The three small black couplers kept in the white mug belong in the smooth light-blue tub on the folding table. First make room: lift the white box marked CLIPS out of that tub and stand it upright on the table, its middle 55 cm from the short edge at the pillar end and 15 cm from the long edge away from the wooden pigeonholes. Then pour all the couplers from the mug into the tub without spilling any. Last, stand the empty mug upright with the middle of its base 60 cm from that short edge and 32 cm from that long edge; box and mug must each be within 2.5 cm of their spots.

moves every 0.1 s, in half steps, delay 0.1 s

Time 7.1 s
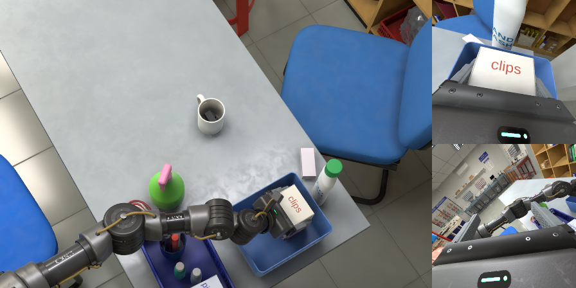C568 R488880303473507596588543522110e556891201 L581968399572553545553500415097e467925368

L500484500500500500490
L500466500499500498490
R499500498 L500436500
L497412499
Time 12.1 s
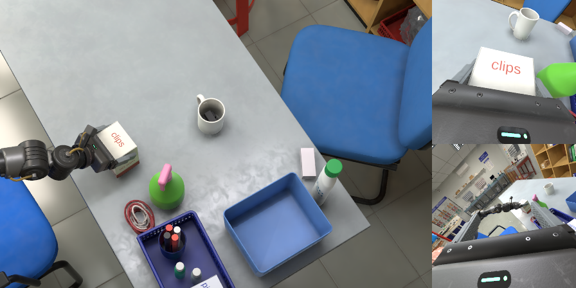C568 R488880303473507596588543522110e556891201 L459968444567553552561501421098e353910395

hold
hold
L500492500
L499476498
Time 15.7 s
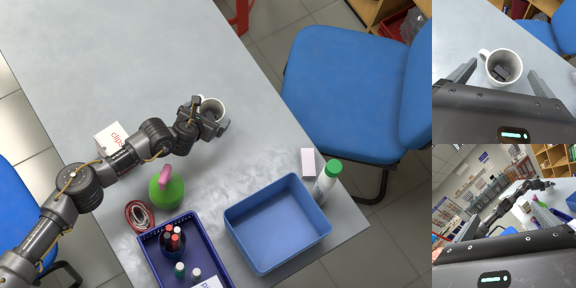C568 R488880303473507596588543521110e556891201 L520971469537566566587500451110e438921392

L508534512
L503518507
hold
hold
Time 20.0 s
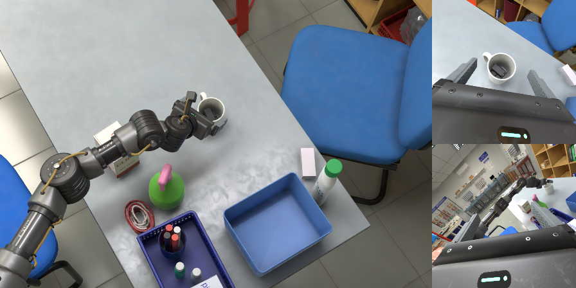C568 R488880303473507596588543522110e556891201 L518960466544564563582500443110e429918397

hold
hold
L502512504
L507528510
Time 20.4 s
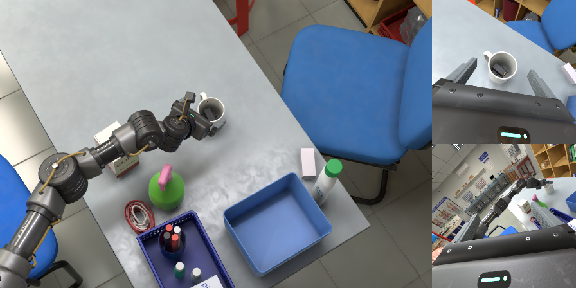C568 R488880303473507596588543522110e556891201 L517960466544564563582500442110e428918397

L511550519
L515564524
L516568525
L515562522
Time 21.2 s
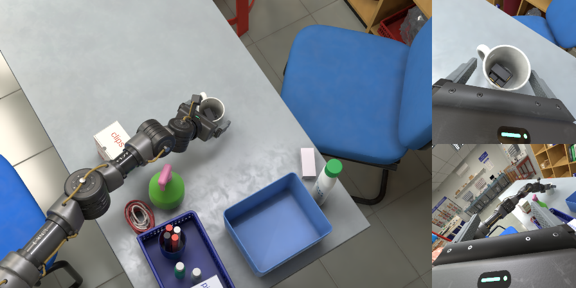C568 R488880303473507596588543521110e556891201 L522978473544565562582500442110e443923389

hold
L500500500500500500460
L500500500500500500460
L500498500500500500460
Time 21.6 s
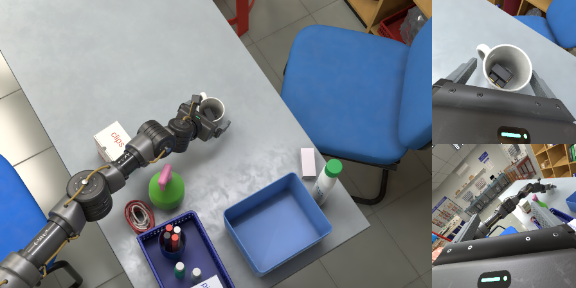C568 R488880303473507596588543522110e556891201 L522979473544564562582500442108e445923388

L500498500500500500460
L500498500500500500460
L500500500500500500490
L500498500500500500490
L500488500500500500490
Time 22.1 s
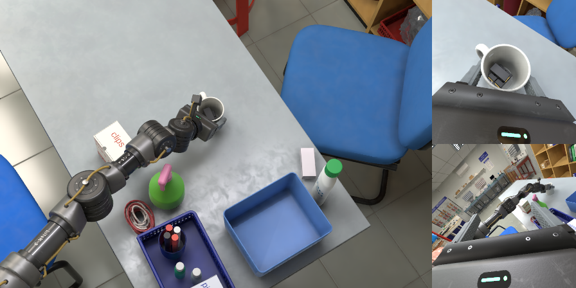C568 R488880303473507596588543522110e556891201 L522979473544565562582500442078e445923388

L500472500
L500448500
L499430498
L502416490
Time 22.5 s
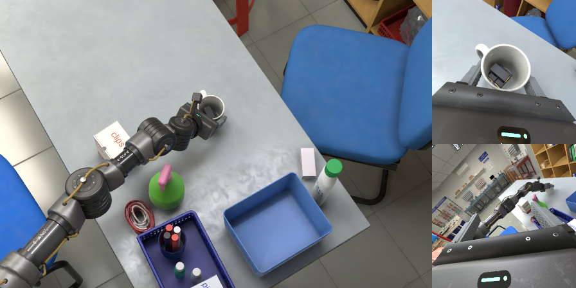C568 R488880304473507596588543522110e556891201 L522975473544565562582500442078e443921389

L506412484
L510422478
L511436477
L511456477
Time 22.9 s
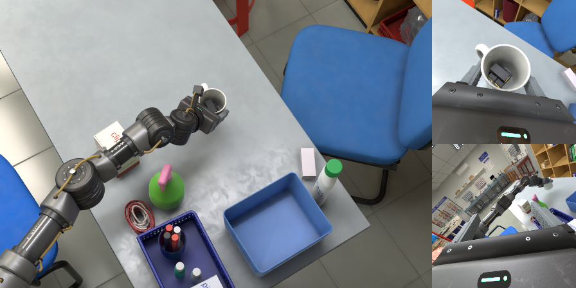C568 R488880303473507596588543522110e556891201 L523960471544565562582500442078e439914393

L509470482
L504484489
L503490496
hold
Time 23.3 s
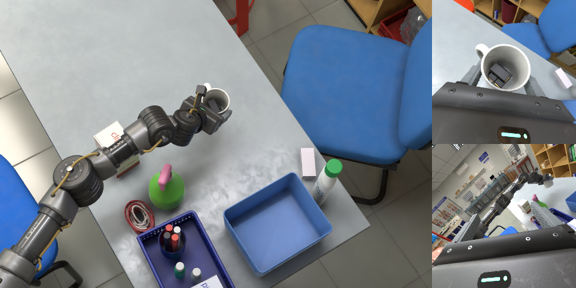C568 R488880303473507596588543522110e556891201 L524954468544565562582500442078e439912393

L500496500502500499500
hold
L499498498
hold
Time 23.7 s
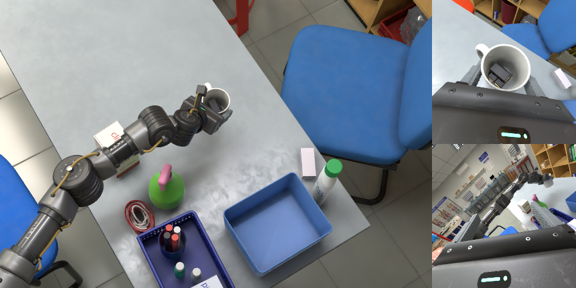C568 R488880303473507596588543522110e556891201 L525954468544564563582500442078e438912393

L502496495503502501500
L507492486504504505500
L514488474511506508500
L524482458516510515500
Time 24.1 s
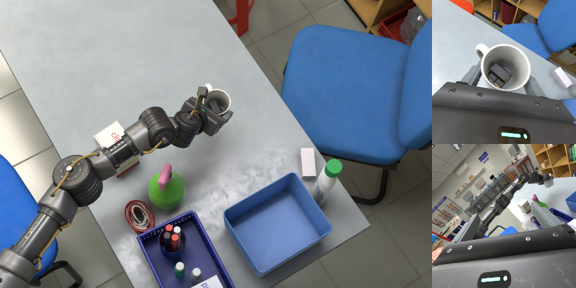C568 R488880303473507596588543522110e556891201 L525954466544564563581503441078e438912393

L532478445521514521500
L539474437524516524500
L543472431527518525500
L544474429528518527500
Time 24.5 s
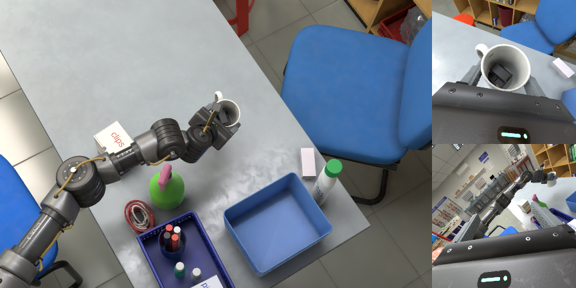C568 R488880303473507596588543522110e556891201 L532950456541561568574522436078e440911392

L544472429528518527500
L544472429526518528500
L544472429529518528500
L546470428529518528500
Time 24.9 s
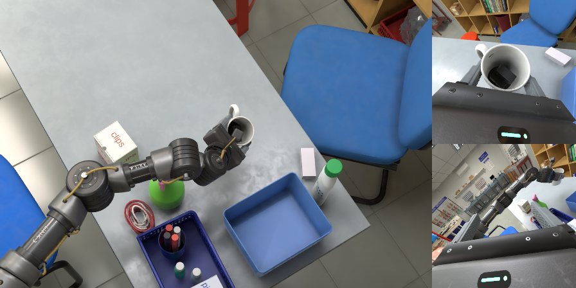C568 R488880303473507596588543522110e556891201 L540945443540556573560545434078e447908389

L544474429529520528500
L542474434526520528500
L539478437526518528500
L537480443528518527500
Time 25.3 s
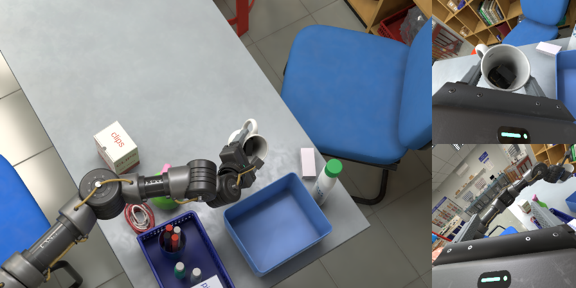C568 R488880303473507596588543522110e556891201 L548941431539549578541566437078e455904383

L534482446528518527500
L530486451528518527500
L527488454528518527500
L524490458528518527500
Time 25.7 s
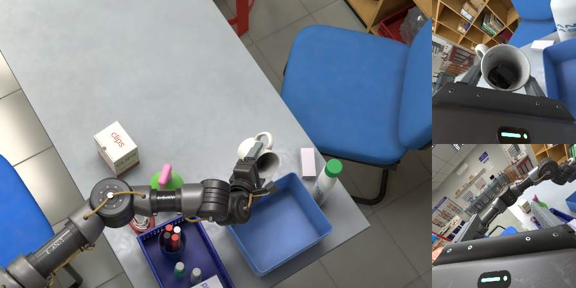C568 R488880303473507596588543522110e556891201 L555938421541542581521582447078e462902377

L522492463529518528500
L521496466529518528500
L518500472528518527500
L515502475528518527500
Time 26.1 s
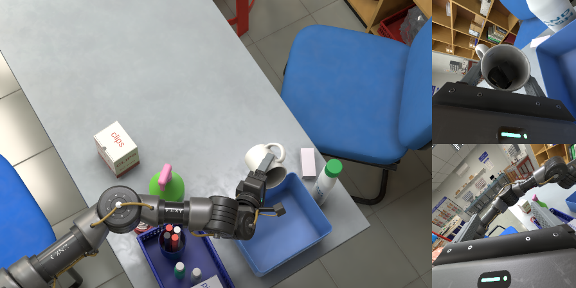C568 R488880303473507596588543522110e556891201 L559938414543535583499592461078e466900372

L513504481528518527500
L513504481529518528500
L513506481528518527500
L511504481529518528500
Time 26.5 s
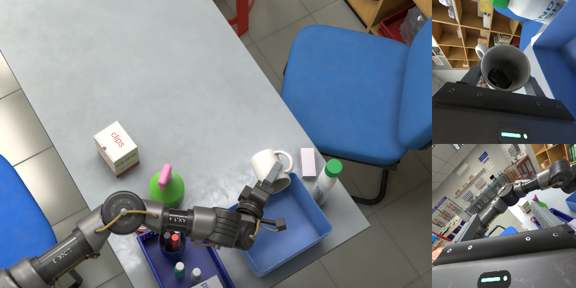C568 R488880303473507596588543522110e556891201 L562939411548528583479596480078e468898369

L511504481529516528500
L509504482527514529500
L509504482525512526500
L510502484525510526500
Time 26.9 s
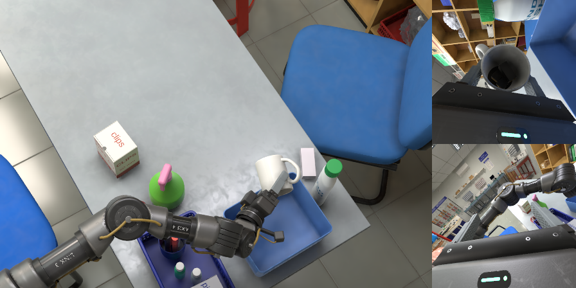C568 R488880303473507596588543522110e556891201 L564940407552523582460592499078e470896366

L510500484525510526500
L509500487525508526500
L507500488524508524500
L507502488524506524500
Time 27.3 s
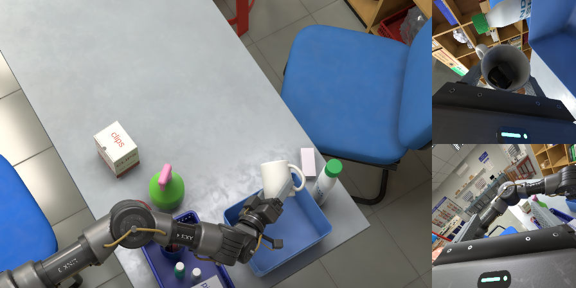C568 R488880303473507596588543522110e556891201 L566941405553519582446583516078e473895362

L507500486525506526500
L507500486525504526500
L507498488525504526500
L507498488525504526500
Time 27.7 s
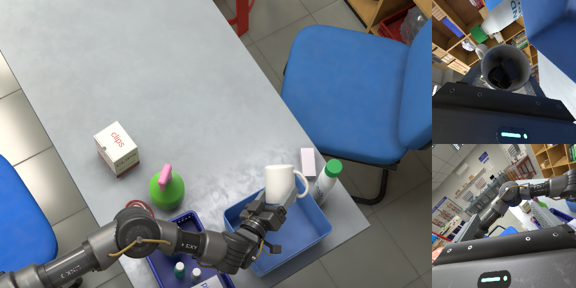C568 R488880303473507596588543522110e556891201 L568941403554515583434569530078e476895358

L507500488523506525500
L507500490521504521500
L507500490517504517500
L504498494512502512500
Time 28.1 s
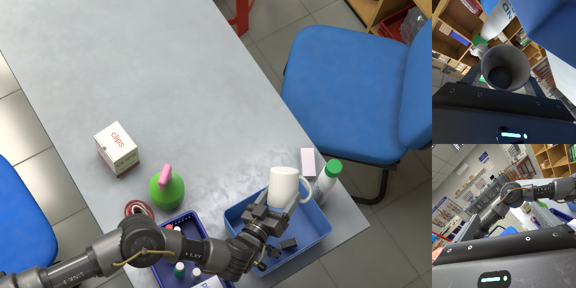C568 R488880303473507596588543522110e556891201 L569942401554511583426553541078e478896353

L502498495508502507500
hold
hold
hold
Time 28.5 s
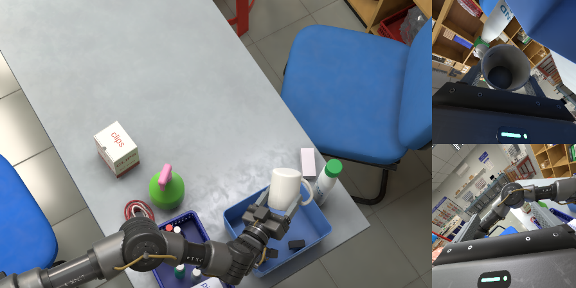C568 R488880303473507596588543522110e556891201 L570942400555510583424547544078e479896351

L500498500492498488500
L500498500484498475500
L498498501473496455500e488514530
L497498499461494441500
L498498501453492427500
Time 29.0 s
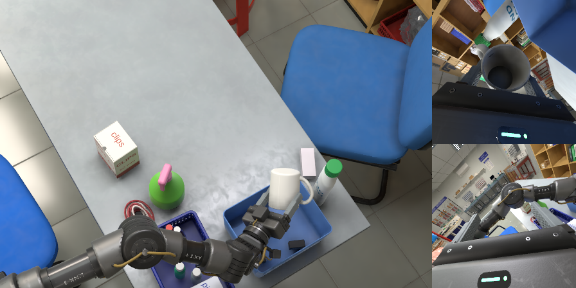C568 R488880303473507596588543522110e556891201 L570942400555510583431562538078e478897353

L500496500447490419500
L499498498446490417500
L499498498447492421500
L500498500457494432500
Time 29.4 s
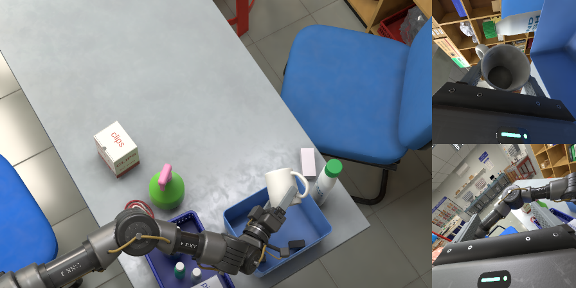C568 R488880303473507596588543522110e556891201 L570942400554511583470595507078e475902360

L496496502464492442500
L488492508471488456500
L479486516476484467500
L470484530478480473500
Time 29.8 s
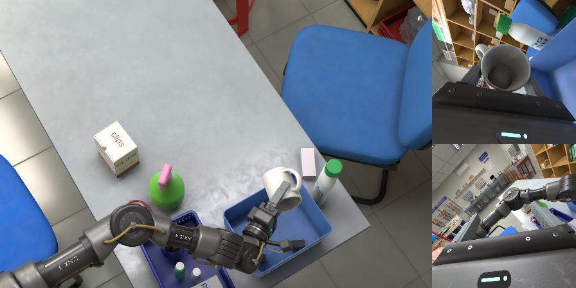C568 R488880303473507596588543522110e556891201 L569942400554511584509598481078e472906365

L463488535479478474500
L455490541477478473500
L451492545477478475500
L443496553477478473500
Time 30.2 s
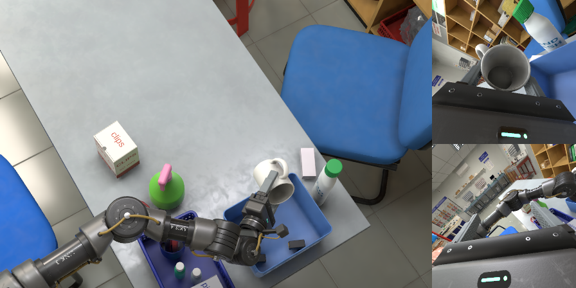C568 R488880303473507596588543522110e556891201 L563939406544515588529591470078e468909369

L438500560479476474500
L430504568478476473500
L426506572478478473500
L419508578477478473500
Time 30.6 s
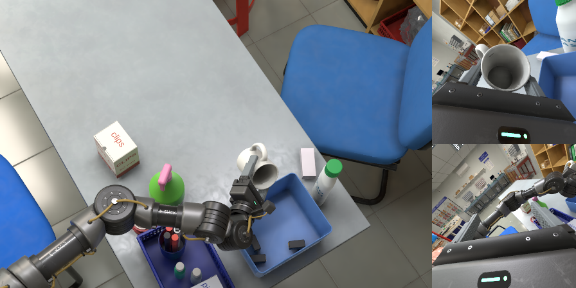C568 R488880303473507596588543522110e556891201 L552940417534522591549579462078e461913377

L417508581477478475500e433536549
L415508582477478475500e433534545
L415512582479478474500e432532539
L418512580479478474500
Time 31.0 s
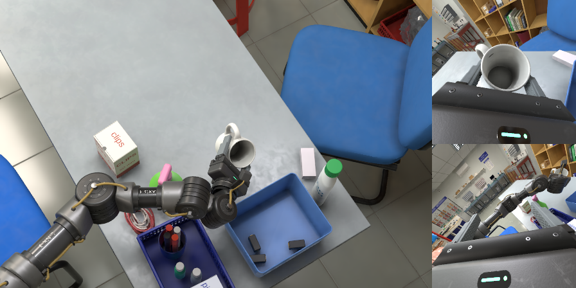C568 R488880303473507596588543522110e556891201 L536942432525532591567563460078e449920386

L418512580477476475500
L417510578477476473500
L414510580478476473500
L416512579479478474500
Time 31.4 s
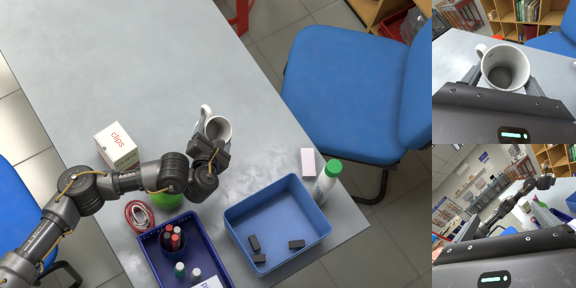C568 R488880303473507596588543522110e556891201 L521944447518542589582544463078e438925392

L417514581479478474500
L417520578477478475500
L417530577477478475500
L420548569477480475500
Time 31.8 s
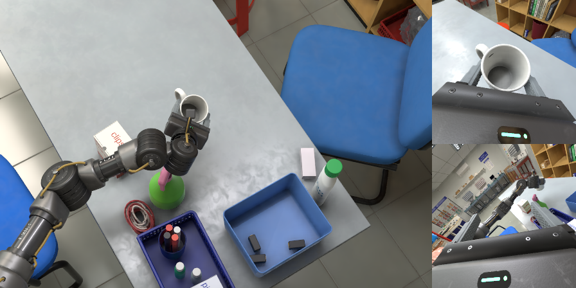C568 R488880303473507596588543522110e556891201 L505947462513552585592524471078e428927396

L426566559481480478500
L436580548484482481500
L450586535489486485500
L464584521490492489500
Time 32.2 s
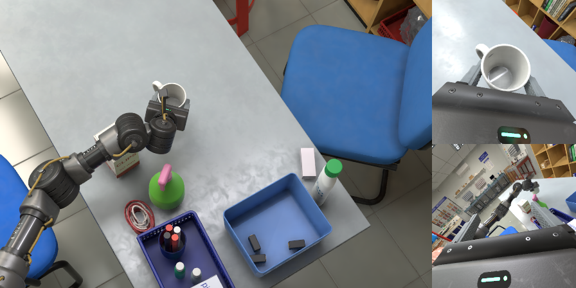C568 R488880303473507596588543522110e556891201 L491959474511561578598507481078e420931397

L476576511495494494500
L486558504
L496542500
L499530498500500500500
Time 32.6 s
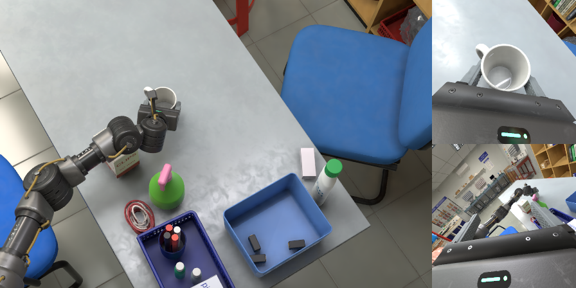C568 R488880303473507596588543521110e556891201 L486974478511564576599501486078e416936397

L499522498
L499512498
hold
hold
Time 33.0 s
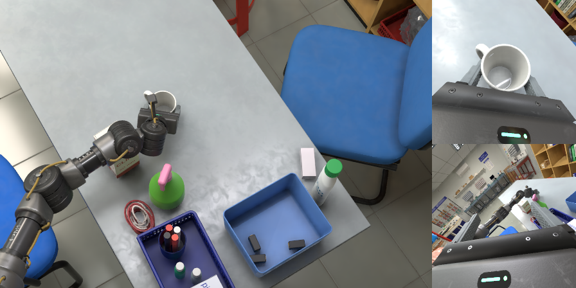C568 R488880303473507596588543522110e556891201 L486978478511564576599500486078e416937396

L500500500499500498532
hold
hold
L499500498
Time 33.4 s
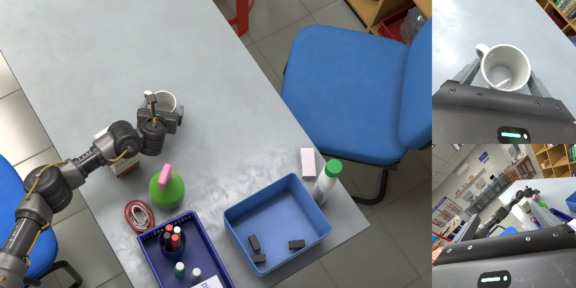C568 R488880303473507596588543522110e556891201 L486979478511564576599500486104e416937396

hold
hold
L499494498
L499482494
L499462489
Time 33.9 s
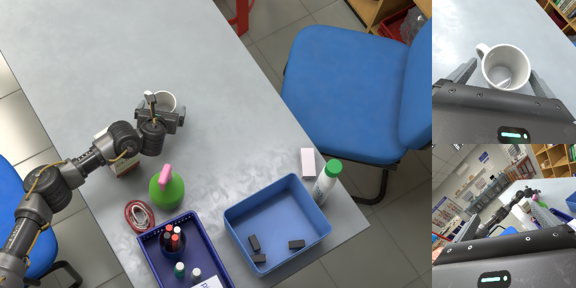C568 R488880303473507596588543522110e556891201 L486978477511564576599500486110e416937396

L497440484
L497420479e499492503
L497402475
L497396475
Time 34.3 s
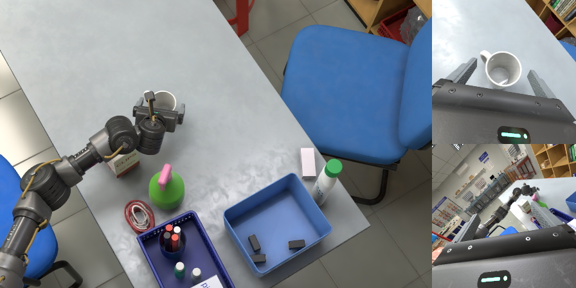C568 R488880303473507596588543522110e556891201 L485966474511564576599500486110e414936397

L497396475
L497408479
L498422481
L498440486
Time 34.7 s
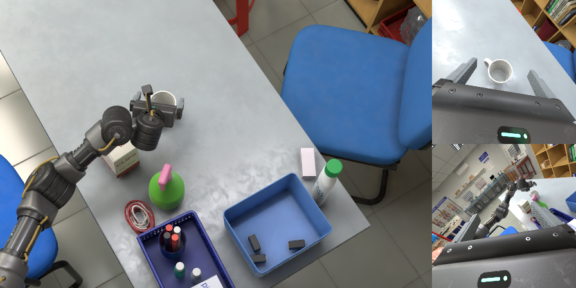C568 R488880303473507596588543522110e556891201 L485948470512564576599499485110e418933397

L498456490
L499472494
hold
hold
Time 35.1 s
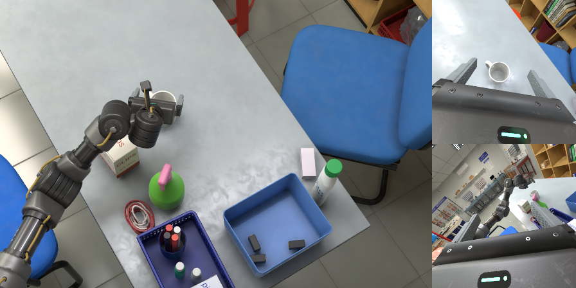C568 R488880303473507596588543522110e556891201 L484941468512564576599499485110e422931397

hold
hold
hold
hold
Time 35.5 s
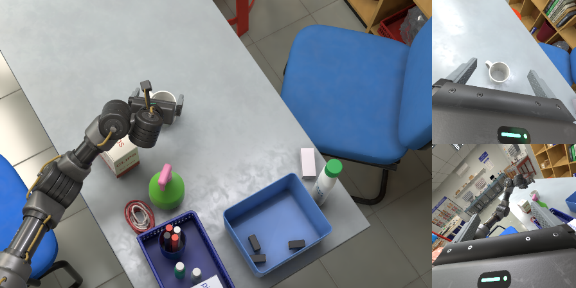C568 R488880303473507596588543522110e556891201 L484941468511564576599500486110e423931396

hold
hold
hold
